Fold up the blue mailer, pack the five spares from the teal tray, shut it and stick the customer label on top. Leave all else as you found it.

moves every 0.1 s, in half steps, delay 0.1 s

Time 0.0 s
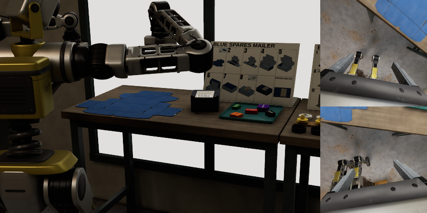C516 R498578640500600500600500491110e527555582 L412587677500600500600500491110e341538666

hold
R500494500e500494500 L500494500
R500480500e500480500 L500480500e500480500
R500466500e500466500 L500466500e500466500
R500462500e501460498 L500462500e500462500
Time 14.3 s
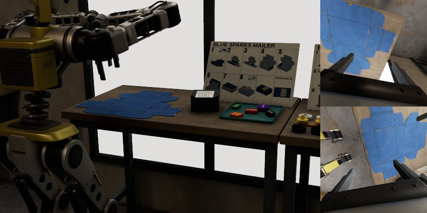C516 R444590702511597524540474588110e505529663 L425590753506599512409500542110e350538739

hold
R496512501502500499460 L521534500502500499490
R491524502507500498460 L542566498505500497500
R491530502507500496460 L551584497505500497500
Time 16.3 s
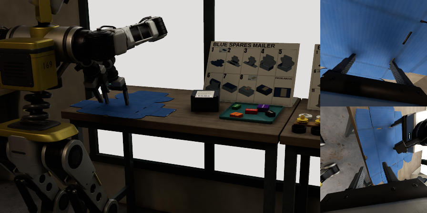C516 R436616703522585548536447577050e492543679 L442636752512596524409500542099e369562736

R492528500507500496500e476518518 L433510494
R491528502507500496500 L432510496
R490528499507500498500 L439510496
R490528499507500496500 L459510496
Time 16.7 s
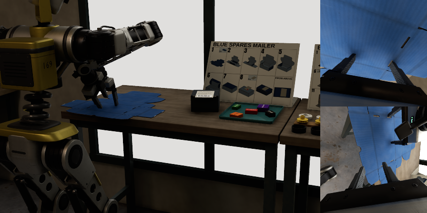C516 R434622703524582552534442574050e487548683 L430636751512596524409500542099e356560739

R490528499507500496500 L485510500
R494518500
hold
hold
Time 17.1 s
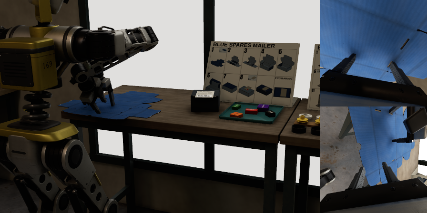C516 R433626702526579556533438572050e483553685 L427636750511596524409500542099e353560739

R488518505500504500500
R476534510500508500500
R469542512500510500500
R473540515500510500500
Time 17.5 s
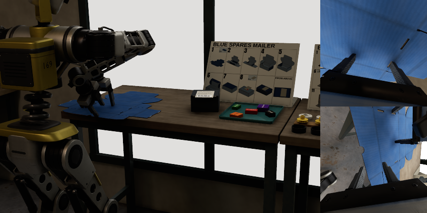C516 R429631703528579555536438570050e480557687 L427636750511597524409500542099e353560739

R486532527500508500500
R502518536e495498503
R506490527 Le502494501
R504466514
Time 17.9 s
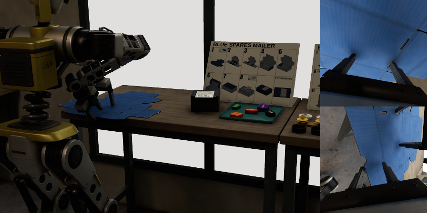C516 R427636709531579554539438568050e474562688 L427636750511597524409500542099e353560739

R505456512
R508456515499502502500
R512460522494502505500
R515468527487500509500
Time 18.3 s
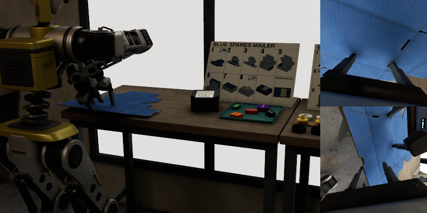C516 R428628711530580552540440569051e477556688 L427635751511596524409500542099e353559739

R516478530477500514500
R515486527469500518500
R513492527466502521500
R511498524464502521500
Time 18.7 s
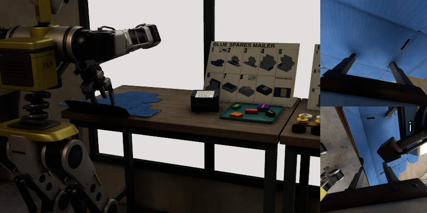C516 R431623715521591535545459579051e486551684 L427636751511596525409500541099e353559739

R510502524464500521500
R509506519464500522500
R506514514469500520500
R503524509474500517500
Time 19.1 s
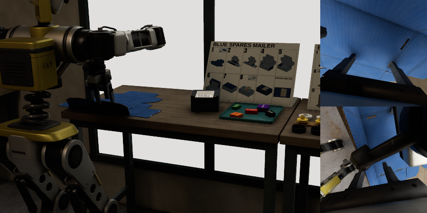C516 R433624719506599509549489586051e491552681 L427636751511596524409500541099e353559739

R499534498484500510500
R495536488e495512503
R496532486e495508503
R499528489494500498500e493512504
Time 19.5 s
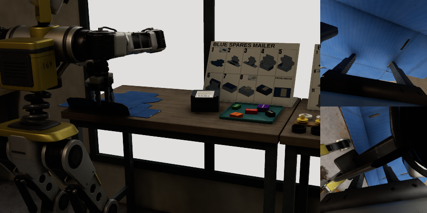C516 R432627719500600503550498587051e491555680 L427636751512596527409500541099e353559739

hold
hold
R502510494 L495512496478502512500
R502498494 L494514498463502518500
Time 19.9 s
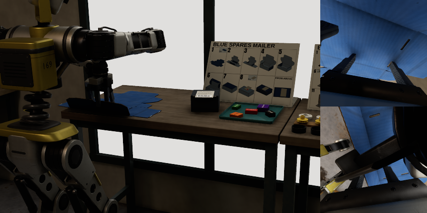C516 R432628718500600504550497587051e491555680 L427636751512596527409500542099e353559739

R500500492 L494514498456500520500
R500502500 L494514498461500519500
R501514504 L495512496475502513500
R502524507
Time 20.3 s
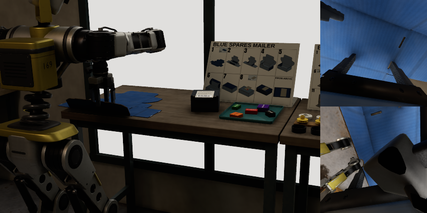C516 R432628717500600500549500587051e491555680 L427636751500600501409500542099e358561739

R504522507
R505512506500500500500 L497510497498500501500
hold
hold
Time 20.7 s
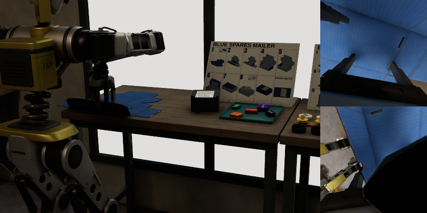C516 R432630718500600500549500587051e490557681 L427636751500600499409500542100e359561738

R503504503501500498460
R503504503501500498460
R503502503500500500460
hold
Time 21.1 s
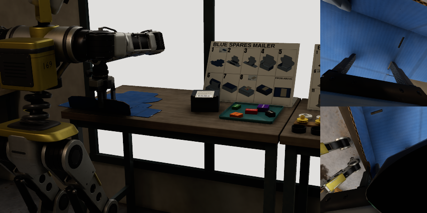C516 R432630719501600501549499587004e490557681 L427636751500600499409500542100e359561738

L496510499
hold
L494506500
L481488509502504499500
R501502496500500500500 L467468519505508497500
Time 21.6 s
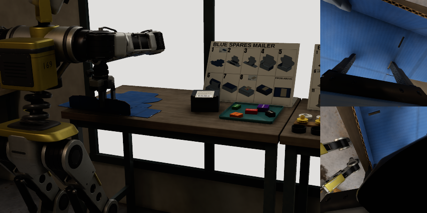C516 R432630719501600501549499587003e490557681 L427636751500600499409500542100e359561738

R501496496510500495500 L465452527507510496500
R501490496522500488500 L468446524509508497500
R501484498530500484500 L481428515515504492500
R502480499530500484500 L493408510519502487500e455448503
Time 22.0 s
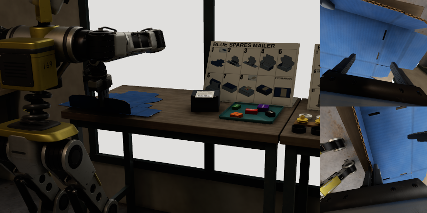C516 R432629718507599512548486587003e491555681 L419626756503600506412500548100e350556740

R507474498530498484500 L496406513513498477500e446450498
R509466497530496484500 L492420520503494470500e433474494
R514456494527494485500 L486452531486492464500e428506491
R519446491527494485500 L484480539472492460500e433524488
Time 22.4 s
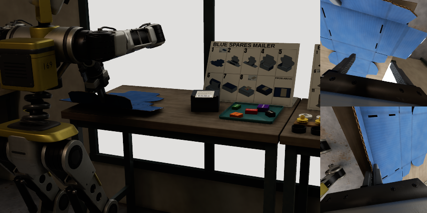C516 R434623718518592534543461581003e490550681 L418608759521597513412513546100e338547740

R526444491525494487500 L485498543465492458500
R525446493522492488500 L484502545465492458500
R516466496515494492500 L484504545464490460500
R505488497 L484502545464490460500
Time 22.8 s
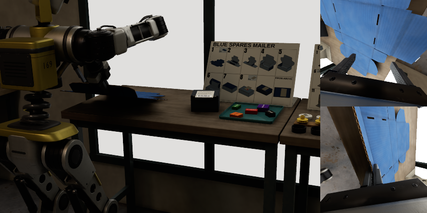C516 R439611716523583551535444575003e493542679 L415607768549587492419549533100e326554737

L484500547465492458500
L485504543466492460500
L498528527475494472500
L514550510486498483500
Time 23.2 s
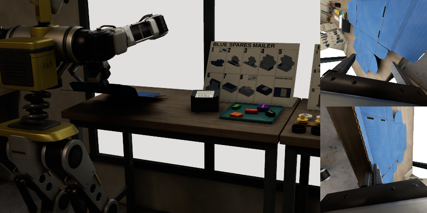C516 R439610716524582552534443574003e493541678 L411608778572565476436576512100e325564735

L516544503492500491500
L510524501e515508500
R500500500 L502510501
hold
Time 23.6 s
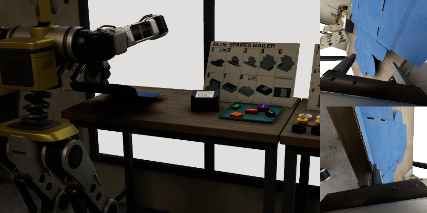C516 R439611716524582552534443575003e493541678 L414615778576559473440580508100e331570735

hold
hold
L512510495
L525518493
L530522490
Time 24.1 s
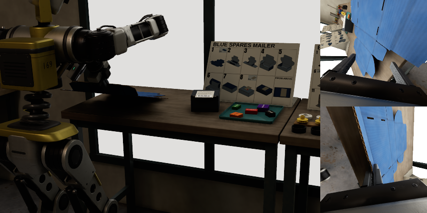C516 R439611716524582552534443575003e493541678 L414616778576559473440580508100e331570735

L528520492
L517514493
hold
hold
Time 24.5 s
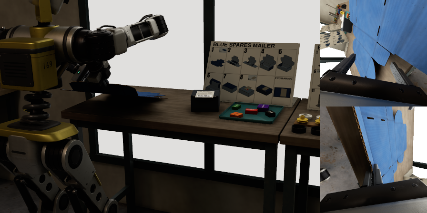C516 R439611716524582552534443575003e493541678 L420620776576560473440580508100e335573735

L500500500
L500500500500498500460
L500500500500500500460
L500500500500500500460
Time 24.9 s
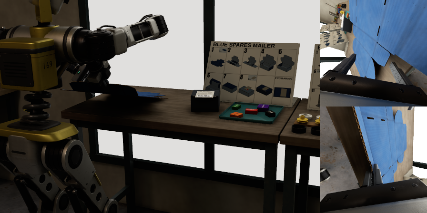C516 R439611716524582552534443575003e493541678 L420620776576560474440580507082e335573735

L502498501500500500460
L501498498500500500460
L501500498500500500470
hold
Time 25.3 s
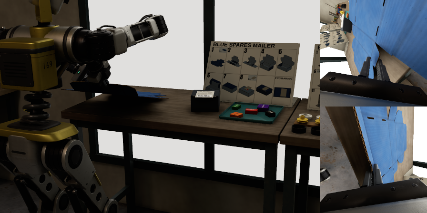C516 R439611716525582552535443574003e493541679 L420620776576560473440580508005e335573735

hold
hold
L499500502500500500500
hold
hold
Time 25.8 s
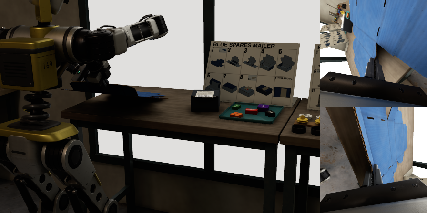C516 R439611716524582552535443574003e493541679 L420620776576559473440580507002e335573735

R500502500 L500502500501500502500
R502510501493498504500 L504502501511502512500
R503520503483498509500 L508500500523506522500
R503526503478500510500e513504491 L511498499530506526500
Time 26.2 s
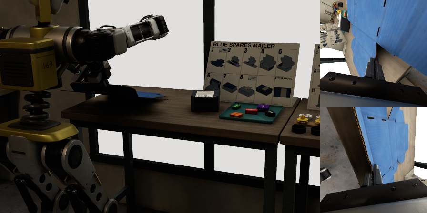C516 R439612716523584549535446576003e494542678 L421621776572565475436576512002e335572736

R501528502478500510500 L507500496532506526500
R501526502478500510500 L506500494534504525500e493458508
R503526503478500510500 L509500492537504524500
R503528503479500508500 L509498492537502524500
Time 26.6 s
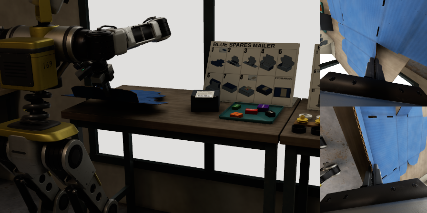C516 R440618717515593534539462584003e496544677 L422621775558581491424557531002e334564737

R503528503479500508500 L507500492537500524500
R503526503479500508500 L508502488539498524500
R501528502478500510500 L507506485541498523500
R501528502478500510500 L507506483541496523500
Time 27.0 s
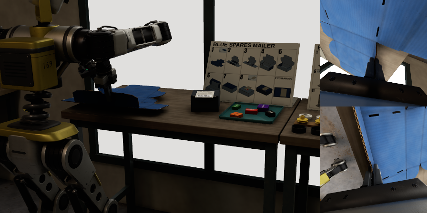C516 R440624718509598519541479589003e497547676 L424621772542589515416533542002e335557739

R501528502479500508500 L507508483542494521500
R503528505481502509500 L507508483542492521500
R503528505481502509500 L507508485538492518500
R501516504 L505504491526496512500
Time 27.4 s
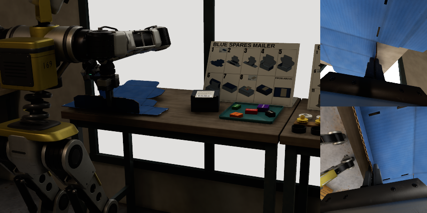C516 R440630719502600503541496591003e496552677 L426623769527586544410506543002e341553740

R499508502498500501500
hold
hold
L491504487502500499506
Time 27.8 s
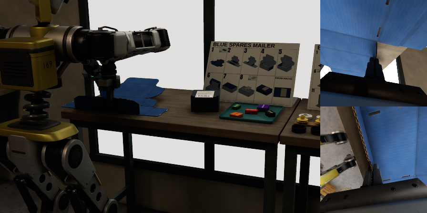C516 R440630719500600500541499591003e495554677 L426622768523583551409500542002e345553740

L487502473e485498500
R501508502500502500500 L484504462502502499500e485496500
L486506456500504500506
L484514456498504499500
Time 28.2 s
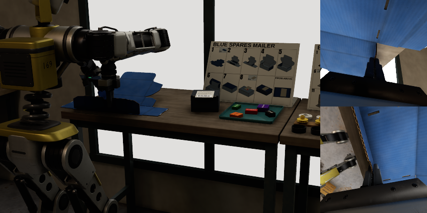C516 R440630718500600500540501592003e495554677 L424622764524580555409500541003e343553740

L484522457496504499506
L486530458
L486536462
L488542465493502504500
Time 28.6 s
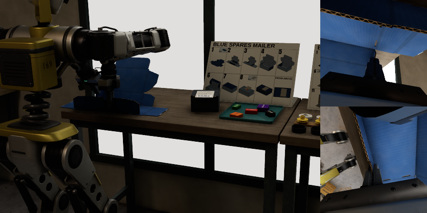C516 R440630718500600500540500592003e495554677 L421624757526578556409500541003e341555740

L486546469
L489548474
L493544481498502501500
L497532489
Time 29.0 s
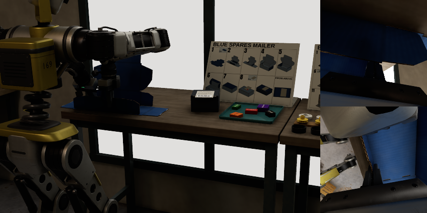C516 R440630718500600500540500592003e495554677 L418631751525579556409500541003e341559739

L498524493
hold
hold
L499520498495502503500
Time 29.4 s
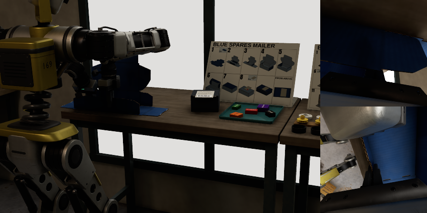C516 R440630719500600500540500592003e495554677 L418632751525580555409500542003e341560739

L499522498493502504500
L498522499493502504500
L498520499493502504500
hold
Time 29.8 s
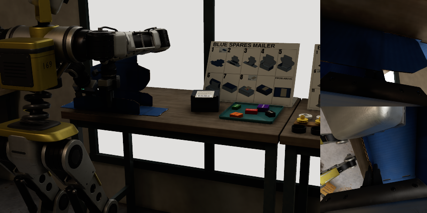C516 R440630719500600500540500592003e495554677 L418633750524582552409500542003e341559739

hold
hold
R501508502501504498514 L499516502498502501490
R501508502501504498511
hold
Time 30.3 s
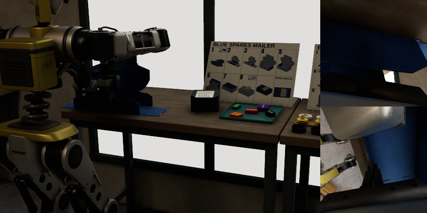C516 R440631718500600499541501591016e495554677 L418633750523583551409500542002e341559739

hold
R502476499500504500500
R507434496500506500500e516458490
R516420490500522500500e522450482
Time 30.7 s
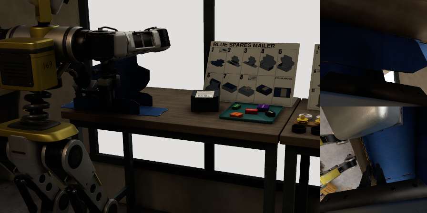C516 R441628718500600500543500590014e495554677 L418633750523583551409500542002e341559739

R523444480499548502500e529466473
R528476471498566506500e536486465
R532494470498574506500
R534502471496576505500
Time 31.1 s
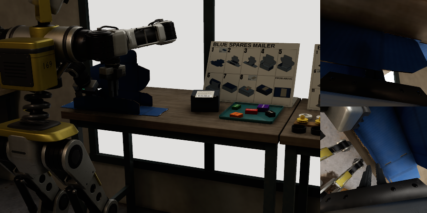C516 R446617713498600500573501569014e501546672 L418633750523583551409500542002e341559739

R534506471496576505500
R533506473496578505500
R533506474497578503500e532500457
R535508475499576504500e528500456
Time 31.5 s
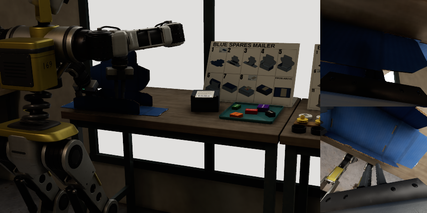C516 R453618707494600500598506519014e509547663 L418633750523583551409500542002e341559739

R536510471498576506500e530504449
R544526472496566505500e531514447
R557550478497548503500e523522451
R559554497499526502500
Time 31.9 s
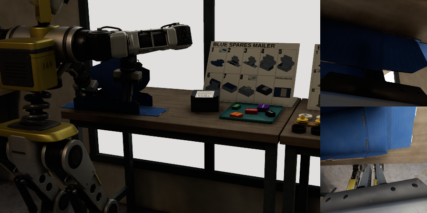C516 R461622701492600503595509468014e515549652 L418633750523583551409500542002e341559739

R554530529500510500500
R538508555
R517502568
R497500572
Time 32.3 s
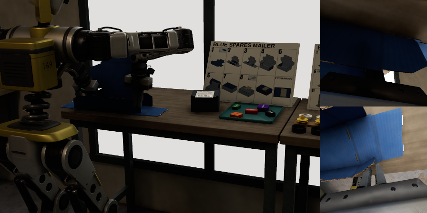C516 R471628708492600503592509461014e517552649 L418633750523583551409500542002e341559739

R475498570 L500516500500502500500
R455500558e463498560
R440502540
R435502516
